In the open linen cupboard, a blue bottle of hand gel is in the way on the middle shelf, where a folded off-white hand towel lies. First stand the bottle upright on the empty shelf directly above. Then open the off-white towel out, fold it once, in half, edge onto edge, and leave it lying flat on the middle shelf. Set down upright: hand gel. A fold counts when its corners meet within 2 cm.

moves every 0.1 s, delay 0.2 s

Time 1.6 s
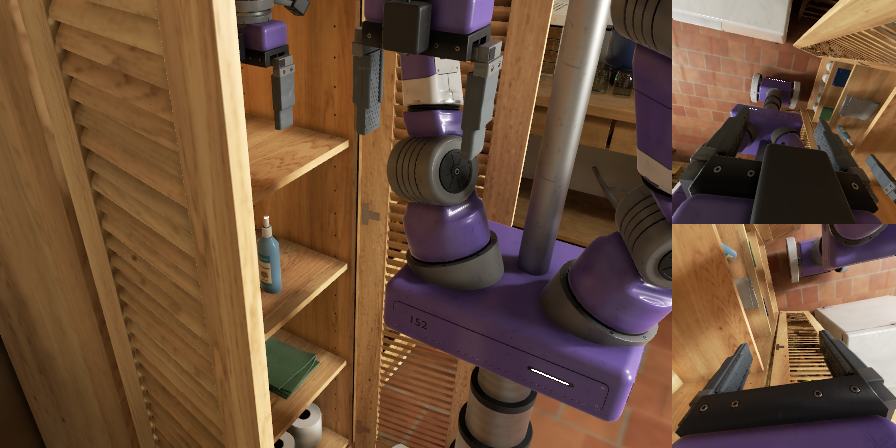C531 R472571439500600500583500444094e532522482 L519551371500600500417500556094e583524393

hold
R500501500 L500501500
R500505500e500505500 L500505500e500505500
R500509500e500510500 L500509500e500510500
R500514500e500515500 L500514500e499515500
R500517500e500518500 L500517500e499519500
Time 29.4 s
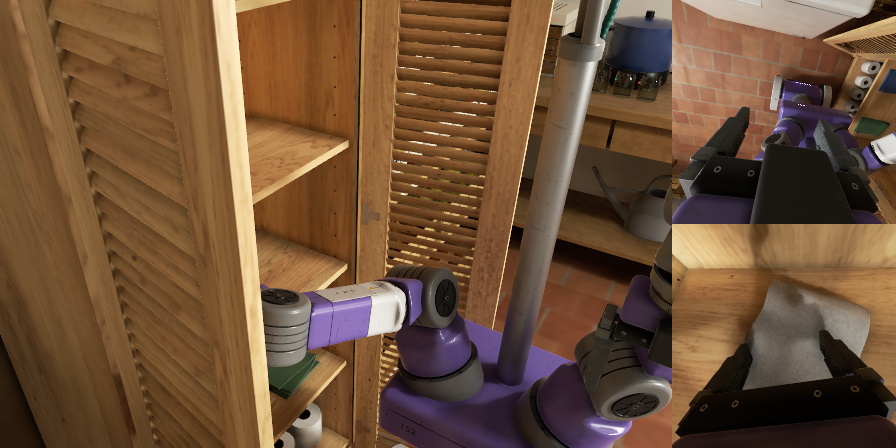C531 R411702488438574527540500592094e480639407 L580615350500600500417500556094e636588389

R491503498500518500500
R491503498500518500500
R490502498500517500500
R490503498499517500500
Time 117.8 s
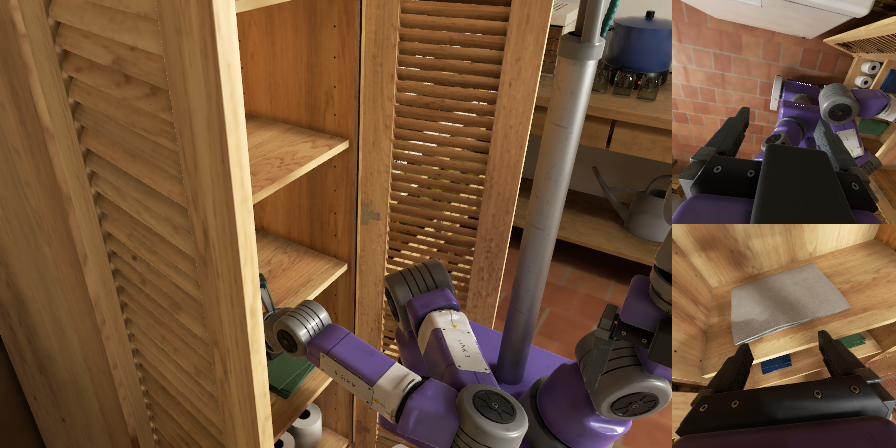C531 R452682449440558555568500574092e550658376 L580615351500600500417500556094e636588389

hold
hold
hold
hold
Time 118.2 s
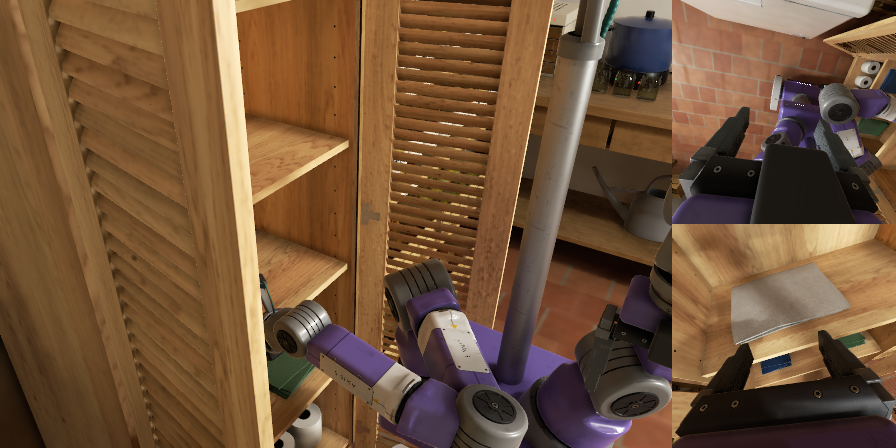C531 R452682449440558555568500574092e550658376 L580615351500600500417500556094e636588389

hold
hold
hold
hold
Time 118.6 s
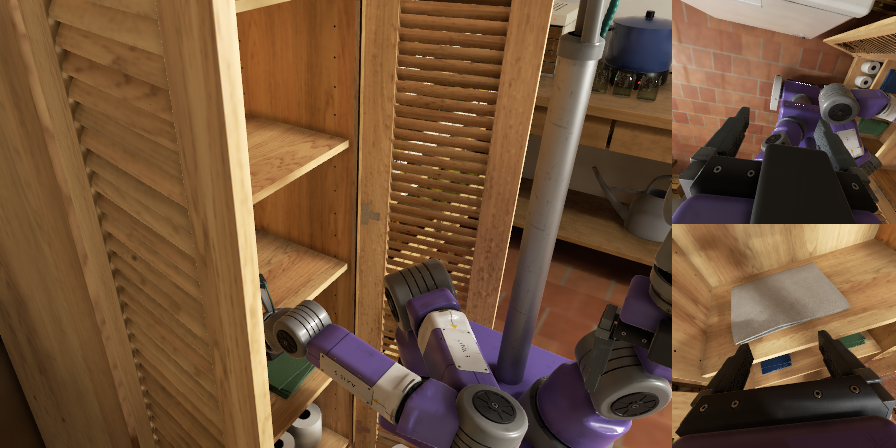C531 R452682449440558555568500574092e550658376 L580615351500600500417500556094e636588389

hold
hold
hold
hold
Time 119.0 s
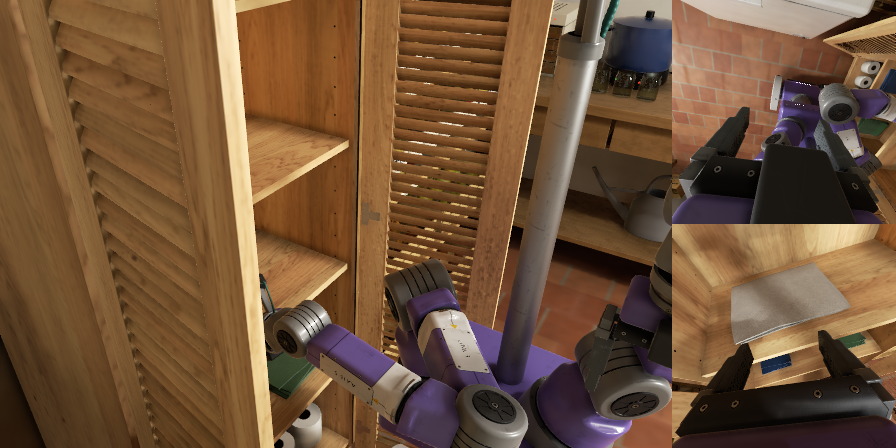C531 R452682449440558555568500574092e550658376 L580615351500600500417500556094e636588389

done
